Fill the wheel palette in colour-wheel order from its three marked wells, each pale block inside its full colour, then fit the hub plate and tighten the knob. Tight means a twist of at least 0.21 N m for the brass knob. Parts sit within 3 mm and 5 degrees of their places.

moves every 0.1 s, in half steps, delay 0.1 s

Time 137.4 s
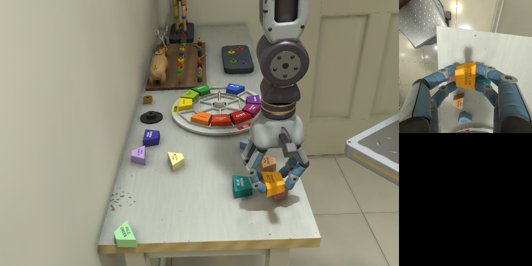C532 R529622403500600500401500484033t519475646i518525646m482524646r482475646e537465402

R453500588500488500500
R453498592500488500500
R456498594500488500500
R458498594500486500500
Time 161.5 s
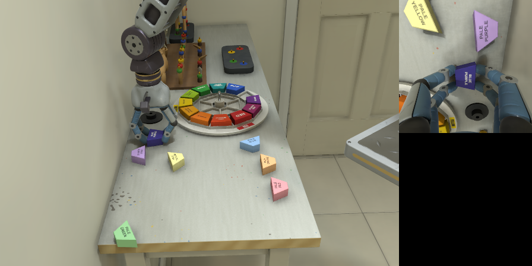C532 R466633460500600500400500502033t519476646i518525646m482524645r482476646e523500433

hold
hold
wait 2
R500494500
R500486500
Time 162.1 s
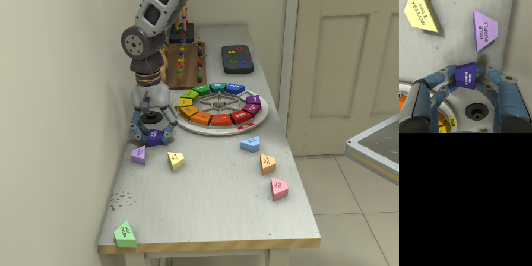C532 R466632460500600500400500502033t519476646i518525646m482524646r482476646e523500433

R498470500
R498456500
R500444500500502500500
R504440502500504500500
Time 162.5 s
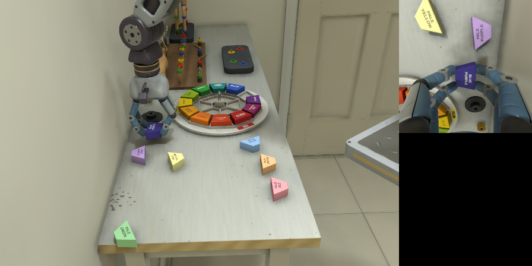C532 R465624460500600500400500502033t519476646i518525646m482524646r482476646e526494432

R509444507500510500500
R515454513500518500500
R524472518500528498500
R532486523500534498500
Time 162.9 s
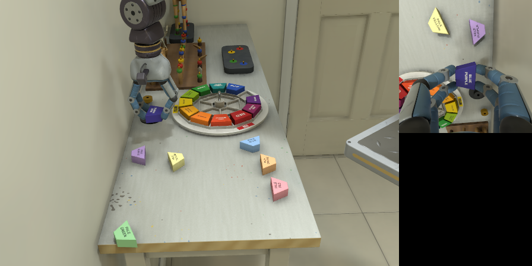C532 R469615462500600500401500514033t519476646i518525646m482524646r482476646e530487432

R534496525500538500500
R534498525500538500500
R534500525500538500500
R534500527500538500500
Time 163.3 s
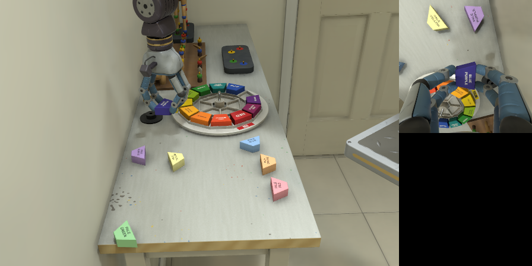C532 R476614468500600500409500541033t519476646i518525646m482524646r482476646e533484435

R532498525500538500500
R532500525500540500500
R532500525500540500500
R534498525500538500500
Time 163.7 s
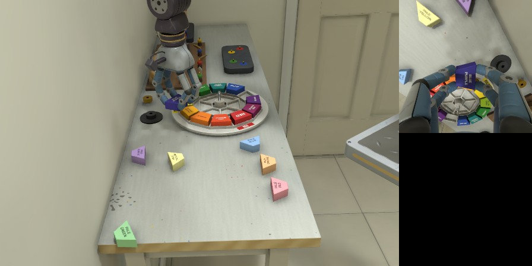C532 R482614473500600500424500565033t519476646i518525646m482524646r482476646e537482439

R534498525500538500500
R534498525500538500500
R534500525500538500500
R534500525500538500500
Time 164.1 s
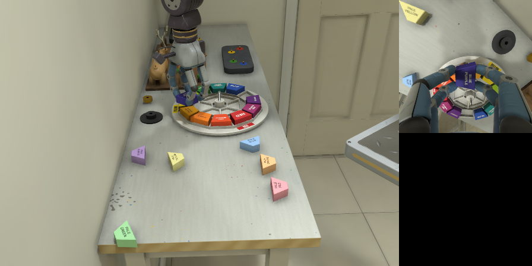C532 R490614478500600500444500583033t519476646i518525646m482524646r482476646e541480442

R532500527500540500500
R532500525500540500500
R532500525500538500500
R532500525500538498500
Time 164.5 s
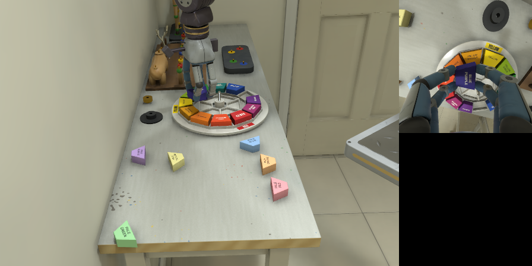C532 R496614484500600500470500595033t519476646i518525646m482524646r482476646e544479446

R534500527500538498500
R534500525500538500500
R534500525500538500500
R532500525500538500500
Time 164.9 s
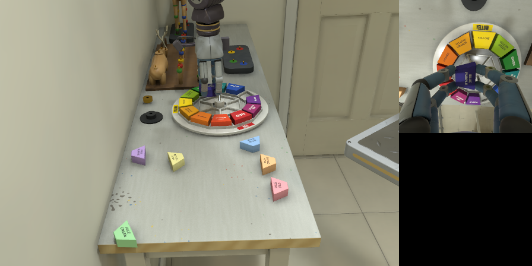C532 R503614489500600500497500600033t519476646i518525646m482524646r482476646e548478450

R532500525502538500500
R534500525502538500500
R534500525500538500500
R534500525500540500500
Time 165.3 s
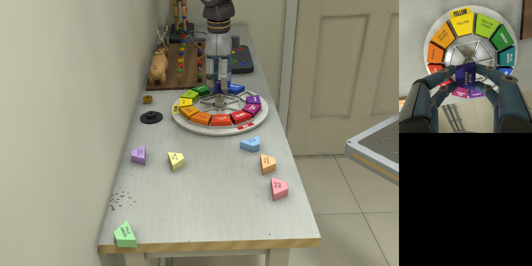C532 R510614495500600500525500597033t519476646i518525646m482524646r482476646e552478453

R532500525500540500500
R532498525500538500500
R532498525500538500500
R532498525500538500500
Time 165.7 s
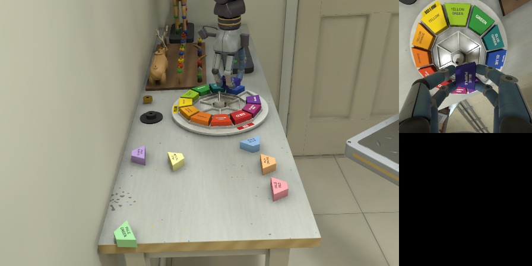C532 R517614500500600500551500586033t519476646i518525646m482524646r482476646e556477456

R532500525500538500500
R532502525500538500500
R534502525500538500500
R534502525500538500500
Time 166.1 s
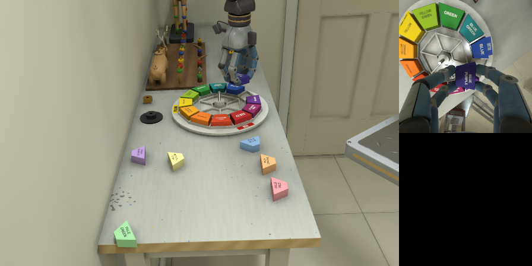C532 R524614505499600500573500569033t519476646i518525646m482524646r482476646e560477460

R528508522500532500500
R521518516500524498500
R513530511500516498500
R506538505502508500500
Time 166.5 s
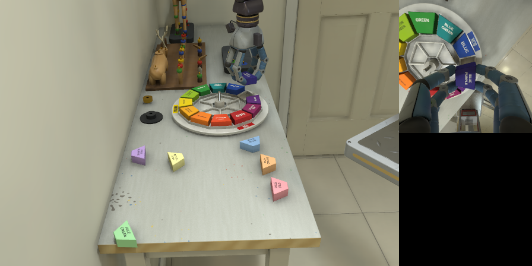C532 R529618509500600500584500554033t519476646i518525646m482524646r482476646e562480463

R502542502
R502536500
R500526500500500500500
R502516498
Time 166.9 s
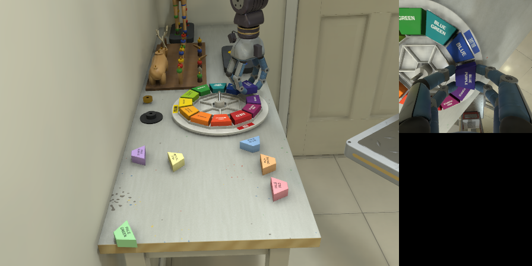C532 R529625509500600500585500553033t519476646i518525646m482524646r482476646e560485466

R502508498
hold
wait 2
R498500500
hold
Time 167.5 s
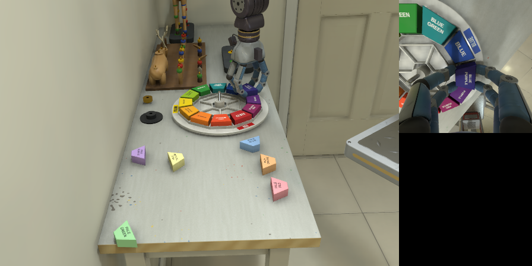C532 R529626509500600500585500553033t519476646i518525646m482524646r482476646e560485466

hold
hold
R500502500
R500504500
R500508502
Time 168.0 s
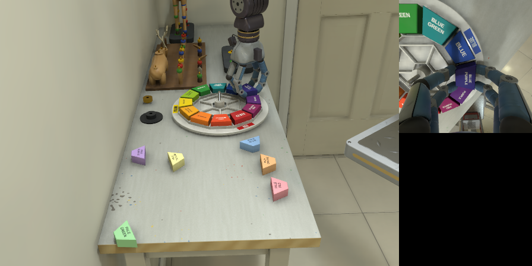C532 R529627509500600500585500553033t519476646i518525646m482524646r482476646e560486466

R500510502
R502510500
R502508498
R502506498
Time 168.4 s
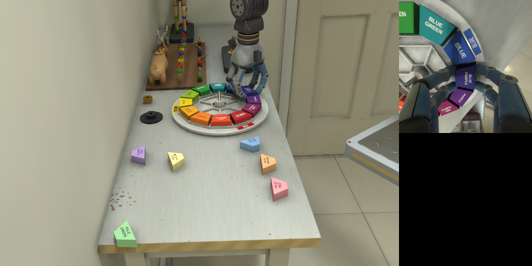C532 R529629509500600500585500553033t519476646i518525646m482524646r482476646e559487467

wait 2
Rt500503499i500494499m500495499r500505499
Rt500500501i500499500m500499500r500501500
Rt500499500i500501500m500501500r500499500
hold
Rt500499500i500501500m500501500r500499500
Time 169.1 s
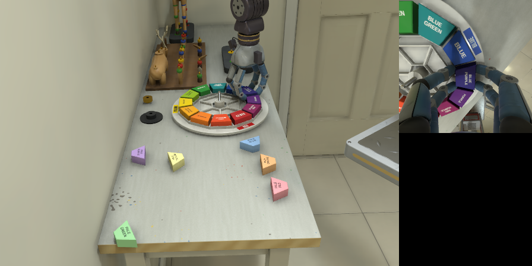C532 R529629509500600500585500552036t519474646i518527646m482526646r482474646e559487467

Rt500499500i500501500m500501500
Rt500496500i500504500m500504500r500496500
hold
Rt500498500
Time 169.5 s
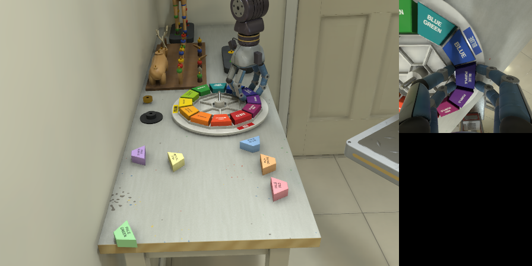C532 R529629509500600500585500553041t519472646i518529646m482528646r482472646e559487467

Rt500499500m500502500r500498500
Rt500499500i500501500m500502500
Rt500498500
Rt500498501r500499501
Rr500499501
Ri500501500
R500496500t500503500i500498501m500498501r500503500
R500484498t500504499i500495500m500495500r500506499
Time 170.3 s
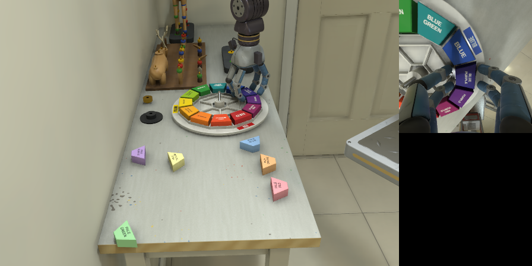C532 R529629509500600500585500553047t519468647i518531646m482531646r482468647e559487467

R500472494t500502500i500499500m500499500r500501500
R501462490500502500500t500502500i500498500m500498500r500502500
R502468476500504500500t500500501i500501500m500501500r500499500
R503480458500510500500
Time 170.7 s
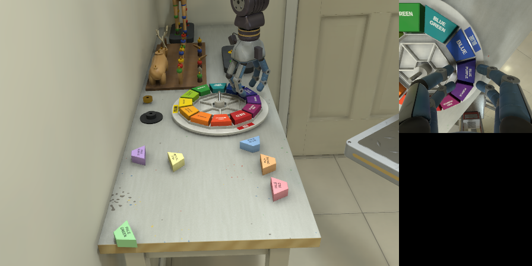C532 R530623507500600500585500552041t519471647i518529647m482529646r482472646e561481463

R503494434498514500500t500499500
R503500415498518500500
R504500403500520500500
R504500399500520500500
